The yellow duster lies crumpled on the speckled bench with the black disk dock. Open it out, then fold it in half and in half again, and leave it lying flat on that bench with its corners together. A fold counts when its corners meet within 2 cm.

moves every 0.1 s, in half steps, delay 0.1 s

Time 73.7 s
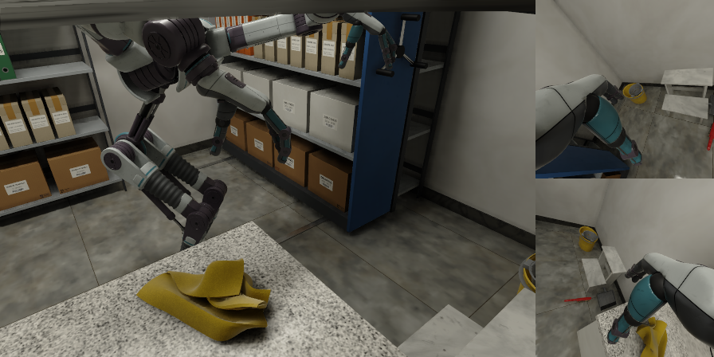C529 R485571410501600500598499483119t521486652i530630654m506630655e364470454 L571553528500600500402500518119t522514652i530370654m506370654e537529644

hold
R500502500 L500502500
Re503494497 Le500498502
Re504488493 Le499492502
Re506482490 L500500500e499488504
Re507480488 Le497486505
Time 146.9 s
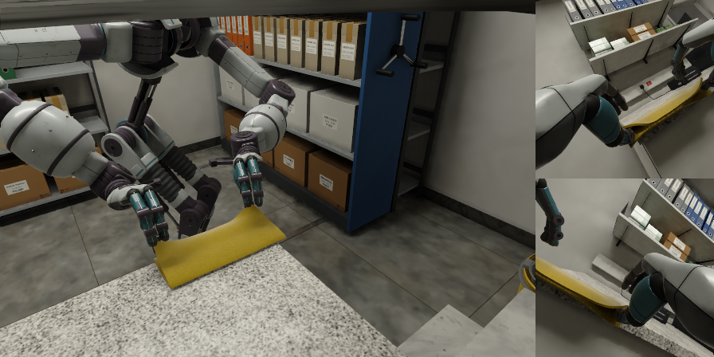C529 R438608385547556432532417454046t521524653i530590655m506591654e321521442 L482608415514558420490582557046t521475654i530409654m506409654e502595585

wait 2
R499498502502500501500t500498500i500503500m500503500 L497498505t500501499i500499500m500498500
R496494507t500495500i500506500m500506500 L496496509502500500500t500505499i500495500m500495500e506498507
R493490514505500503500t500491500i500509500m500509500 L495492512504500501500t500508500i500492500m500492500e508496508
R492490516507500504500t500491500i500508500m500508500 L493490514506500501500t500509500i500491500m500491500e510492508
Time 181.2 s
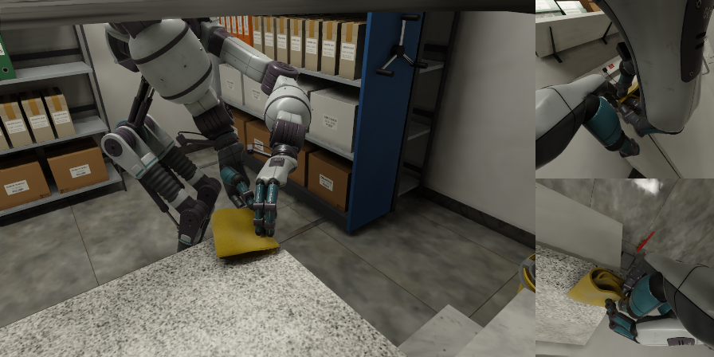C529 R485607412548519414509596526007t522546651i530572653m506574654e412471431 L492617408491586449514551585096t522500653i530384654m506384655e505574570

R461498534t500501500 Li500503501
R464498531t500499501i500501500
R474500521t499493502i500503501m500502500
R488500509 L501508498m499501499
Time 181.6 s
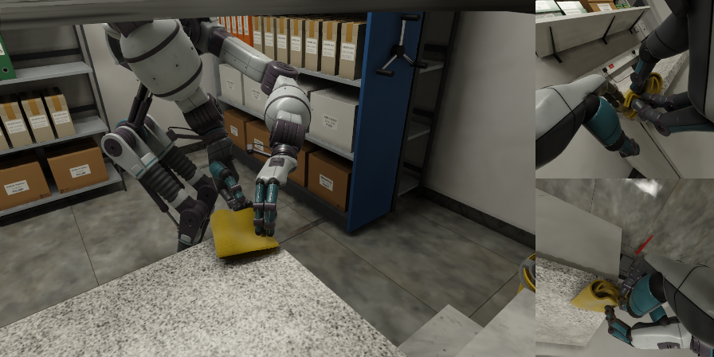C529 R477606418548519414509596526007t522546652i530573654m506574654e409470431 L492617408492586449514551585096t522500653i530384655m506384655e505574570

R496502501 Li500503500
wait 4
Li499503501m500500501
R501502498
hold
Lm501501500
Li500504500
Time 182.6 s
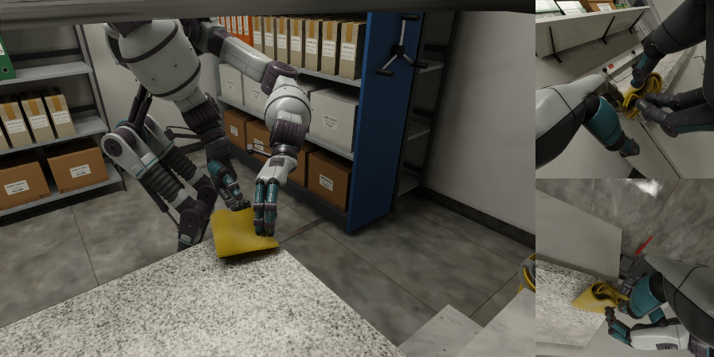C529 R476607419548519414509596526014t521541653i530575655m506576654e408470431 L492617408492586450514551585096t522500653i530384655m506384655e505574570

hold
R500502498e488508495
Re470518487
Re457528481
Re454532480
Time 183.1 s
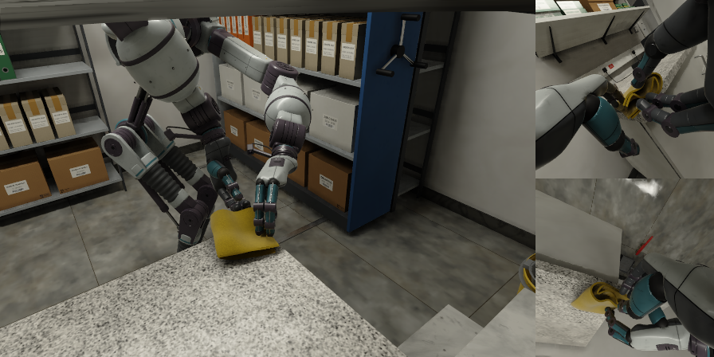C529 R476607419548519414509596526014t521541653i530575655m506576654e405472430 L492617408492586450514551585096t522500653i530384654m506384654e505574570

Re455532482
Re457532483
Re459534485
R502502500e459534485
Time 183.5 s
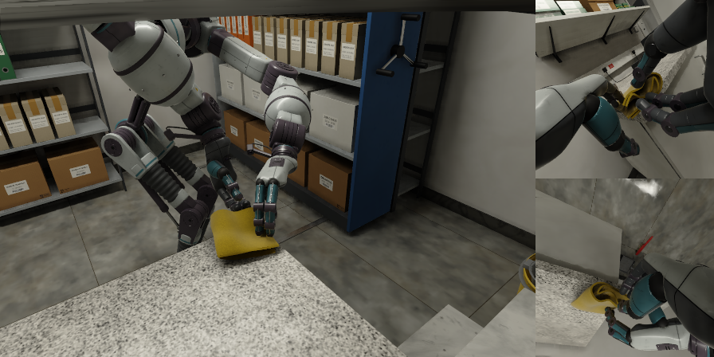C529 R476607419548519414509596526014t521541653i530575655m506576654e396478426 L492617408492586450514551585096t522500653i530384654m506384654e505574570

Re462536486
Re462534488 Lm500500501
R500502500e465534490
Re469532491 Li499504501
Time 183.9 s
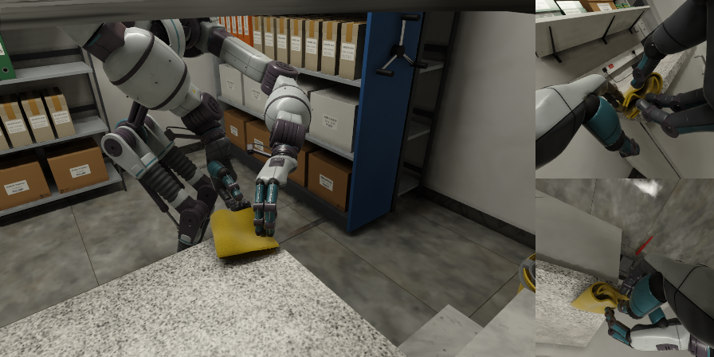C529 R476607419548519414509596526014t521541653i530575655m506576654e388485423 L492617408492586450514551585096t522500653i530384654m506384655e505574570

Re469532491
Re471532492
Re470532493 Lm500500499
Re472530494
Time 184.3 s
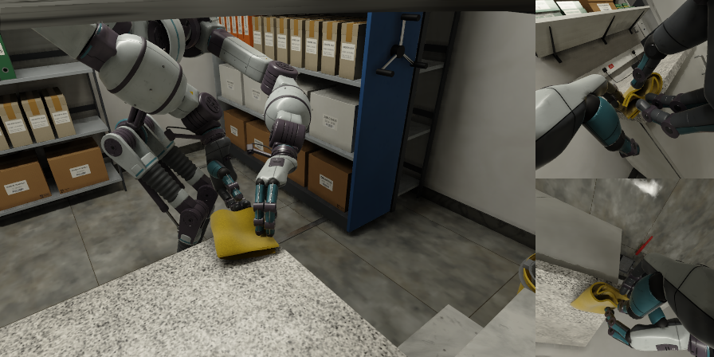C529 R476607419548519414509596526014t521541653i530575655m506576654e381492422 L492617408492586450514551585096t522500653i530384655m506384655e505574570

Re476530495
R500498498502500500500t500498500i500502500m500502500e477518499
R493492496507500503500t500494500i500505500m500505500
R483482490514502507500t500491500i500508500m500508500 Li500504501
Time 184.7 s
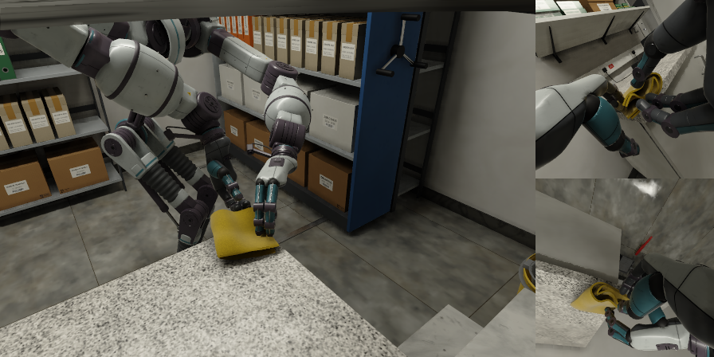C529 R476606419548520415509596527016t521540653i530576655m506577654e375497421 L492617408492586450514551585096t522500653i530384655m506384654e505574570

R471470480526502512500t501489500i500510500m500510500
R467462475533502517500t501491500i500509500m500509500
R471464472533502517500 Li500504500m500500501
R479472474532502515500e531384562
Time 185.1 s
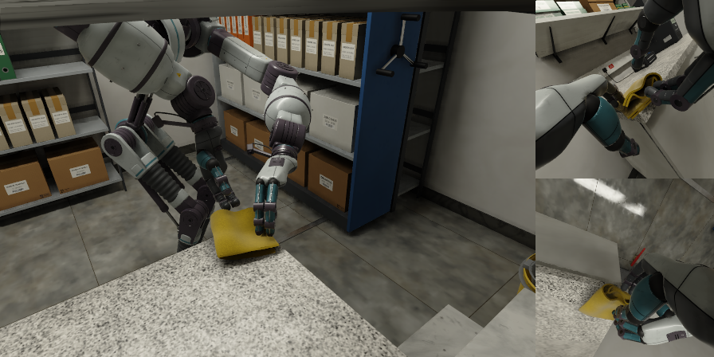C529 R469601415544540419500590544039t522528653i530588655m506588654e372479429 L492617408491586450514551585096t522500653i530384655m506383654e505574570

R489478472530502513500t500499500e544402555
R496482474528502514500e535436537
R500484475526500512500e507480513
R499488471526500512500e475520491
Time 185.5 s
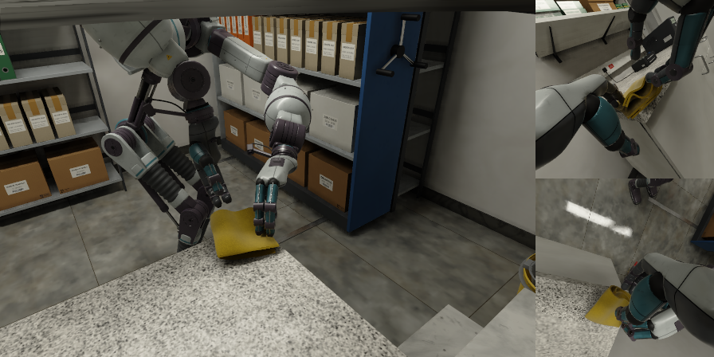C529 R467597411538560429492578562042t522527653i530589655m506589654e379459440 L492617408491586450514551585097t522500653i530383654m506384655e505574570

R498488466532502515500e459552473
R500488465540502519500
R502486465542502521500
R506490464540502521500
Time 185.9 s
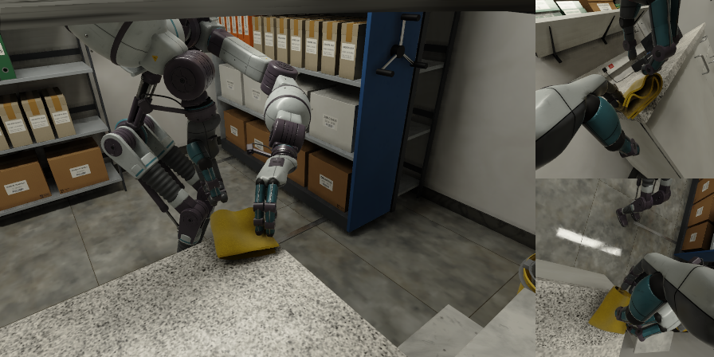C529 R466594405529579446484560579042t522527653i530589655m506590654e372468435 L492617408492586450514551585096t522500653i530384654m506384655e505574570

R514494462540502521500 Li500505501m500500499
R521500460540502521500e551572455
R529506458540502521500e565580454
R532510462536502520500
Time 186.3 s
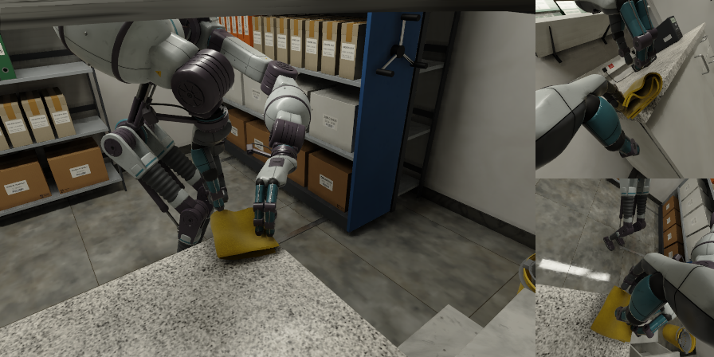C529 R468593399516595472478531592042t522527653i530589655m506589654e376483426 L492617408492586450514551585096t522500653i530384655m506383654e505574570

R526510469528502516500
R519510475522502513500
R516506480517502510500 Lm500501501
R514506482515502511500e534554486
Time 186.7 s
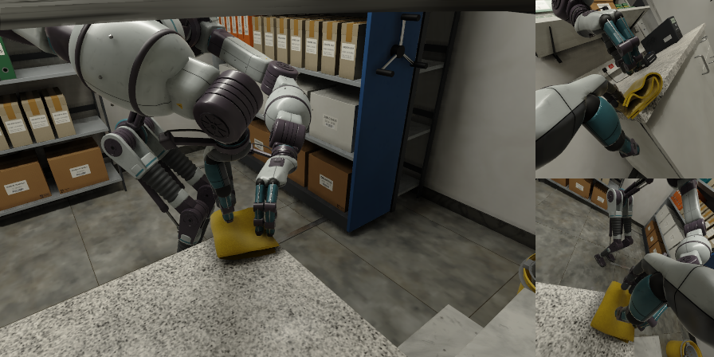C529 R473594394505600492477509597042t522527653i530589655m506589654e386502418 L492617408492586450514551585096t522500653i530384655m506383654e505574570

R512506483512502509500e535540490
R509508486510502508500e531530493
hold
R501502498502500500500
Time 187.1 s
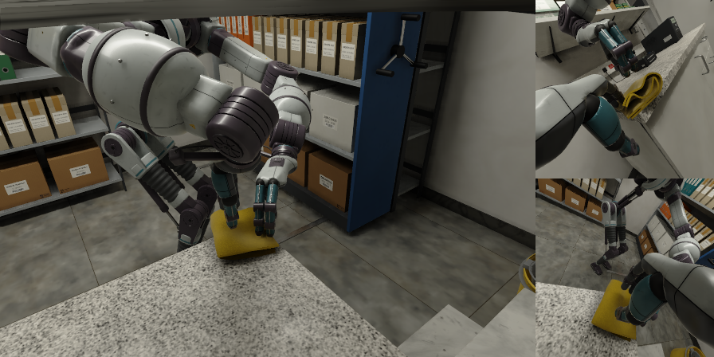C529 R475595391499600502478498597042t522527653i530589655m506589654e393512416 L492617408492586450514551585096t522500653i530384655m506384655e505574570

hold
R501502498500500500500
R501502498
hold
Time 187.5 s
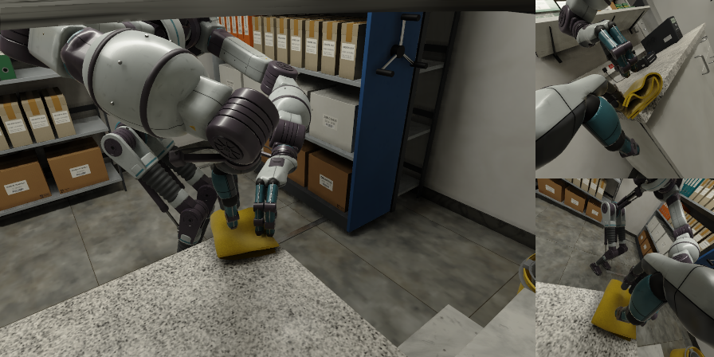C529 R475595391500600502477498597042t522527653i530589655m506589654e393512415 L492617408492586450514551585096t522500653i530384655m506384655e505574570

R500504498
R500512498
R500520498
R500526498 Li499504500m500500499
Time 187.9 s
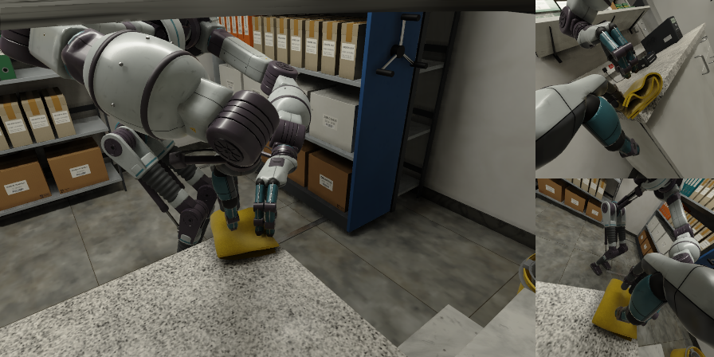C529 R475597391500600502478498597042t522527653i530589655m506589654e394512415 L492617408492586450514551585096t522500653i530384655m506384655e505574570

R498528499
R498526499
R496522499 Li500504501
R495518497
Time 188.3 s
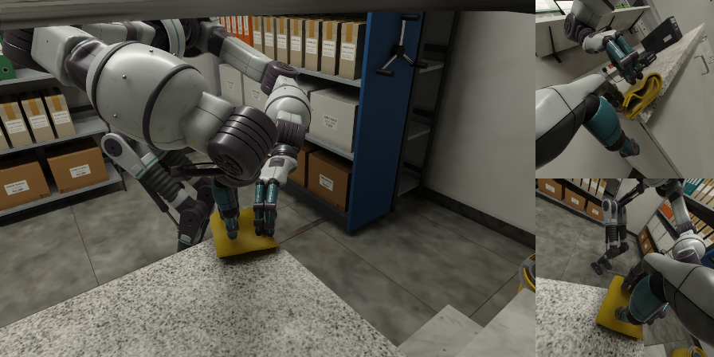C529 R474602391500600502478498597042t522527653i530589655m506589654e394514415 L492617408492586450514551585096t522500653i529384654m506383654e505574570

R495516497 Lm500501501
R495514497
R498512499
R498508499
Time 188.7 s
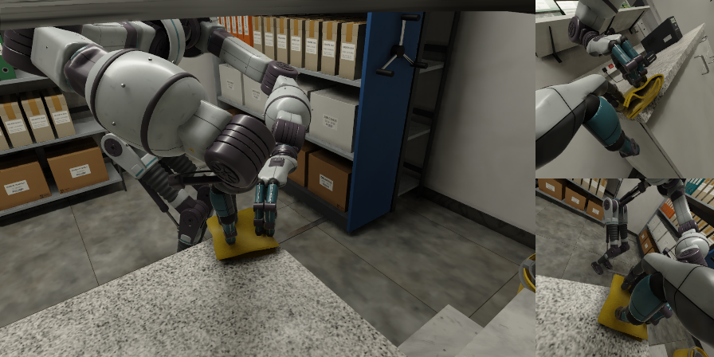C529 R473605391500600502478498597042t522527653i530589655m506589654e394516415 L492617408492586450514551585096t522500653i530384655m506384655e505574570

R500504498
hold
hold
R500508498e506492501
R500514498e506494501
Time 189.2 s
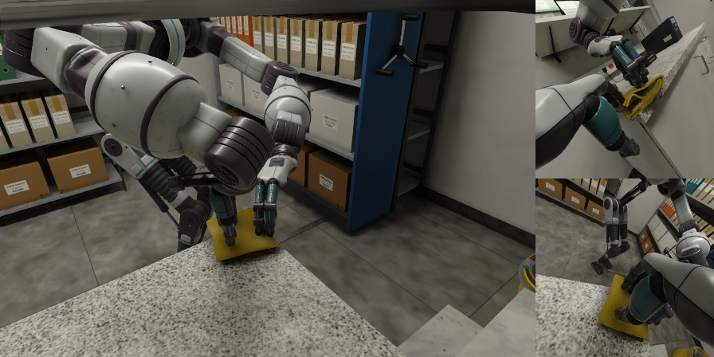C529 R473606391500600502478498597042t522527653i530589655m506589654e393516415 L492617408492586450514551585096t522500653i530384655m506384655e505574570

R500516498
R500516498
R500512498
hold
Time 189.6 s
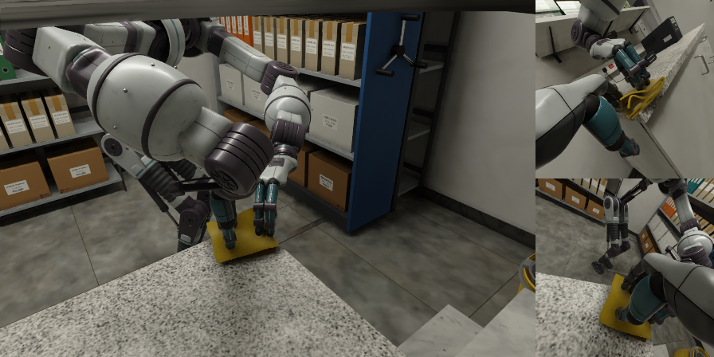C529 R473608391500600502478498597042t521527653i530589654m506589654e395516415 L492617408492586450514551585096t522500653i530384655m506384655e504574570

hold
Rm500500501
L501506498i500505501
Rt500499500 L501500498
L501492498e507482496
L501480498i500504500e512474497
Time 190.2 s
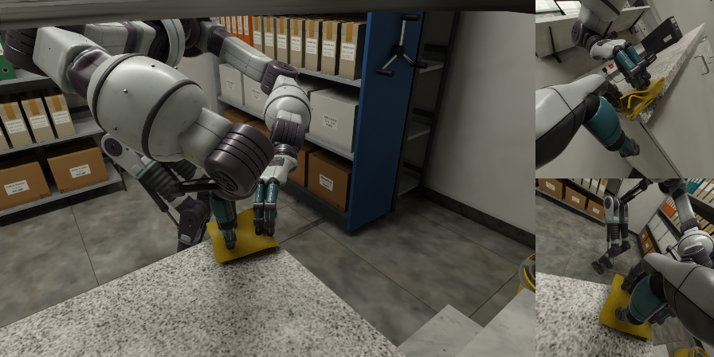C529 R473608391500600502477498597041t521527653i530589654m506589655e395516415 L492617408492586450514551585096t522500653i530384655m506384655e505573570

L502470500e512474499
R500506500 L507468504e514476505
Rt500498500 L515470511i500497500
L530478524i500496500
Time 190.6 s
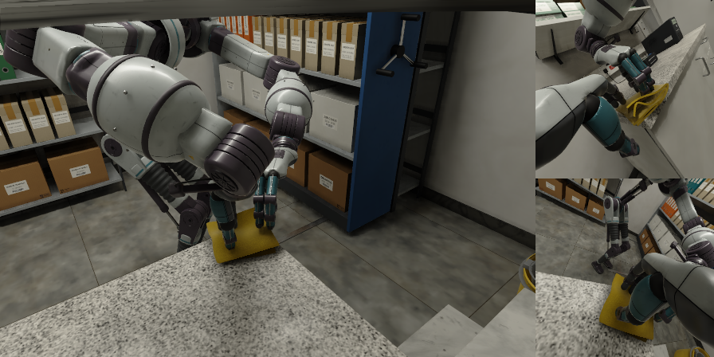C529 R473608391500600502477498597041t521527653i530589654m506589655e394516415 L492611408492587451514550585094t522500653i530388655m506384655e507568570

Ri500501501 L541484534
L541490534
Rm500500499 L530494524
Rt500498501i500501500 L515498511
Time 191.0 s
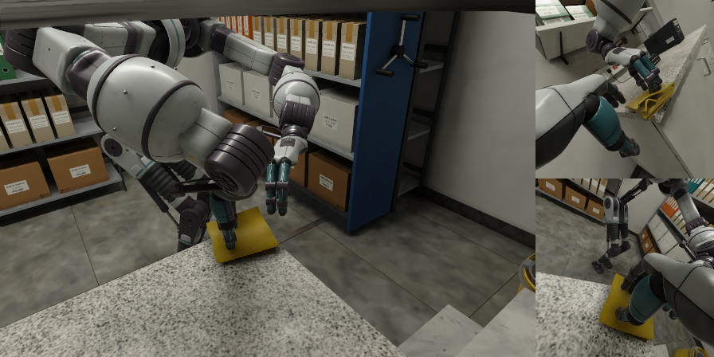C529 R473608391500600502478498597042t521527653i530589655m506589655e394516415 L500607414492587451514550585096t522501653i530384655m506384655e512567576

hold
hold
hold
hold
hold
